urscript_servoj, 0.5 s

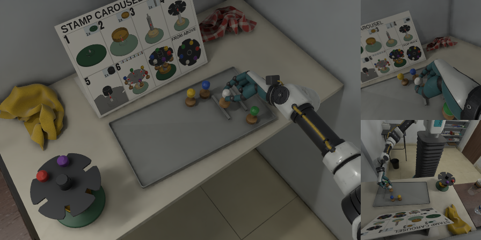R joints 5 53 69 91 -31 18, 502 -550 94, 50 58 -64, 76 -65 0, 10, tips 15 30 124, 16 65 125, 6 45 62, -10 43 56, -22 42 51. Torso joints 429. Base. Camera 166 -60 885, 39 -35 -85, -65 -76 2
servoj([0.0916, 0.9235, 1.2127, 1.5798, -0.5370, 0.3221])
rq_move(229)
set_thumb([0.015, 0.030, 0.124])
set_index([0.016, 0.065, 0.125])
set_middle([0.006, 0.045, 0.062])
set_ring([-0.010, 0.043, 0.056])
set_little([-0.022, 0.042, 0.051])
set_torso([0.429])
set_base([0.000, 0.000, 0.0000])

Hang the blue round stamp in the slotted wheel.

servoj([0.0262, 0.8297, 1.5242, 1.3018, -0.6066, 0.5368])
rq_move(255)
set_thumb([0.017, 0.045, 0.119])
set_index([0.018, 0.049, 0.120])
set_ring([-0.010, 0.043, 0.055])
set_base([0.000, 0.000, 0.0002])
